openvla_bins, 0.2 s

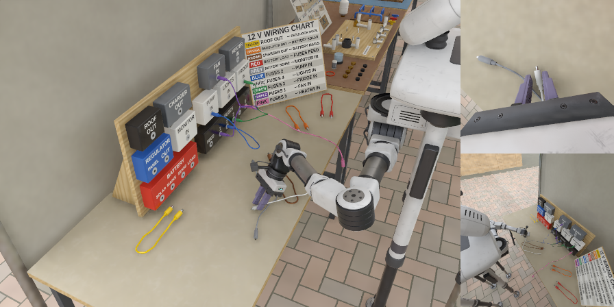R 98 176 1451, -41 83 37, -42 -53 73, 21. Base. Camera 1051, -4 -79 -61

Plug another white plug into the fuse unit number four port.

128 129 129 128 128 128 50 128 128 128
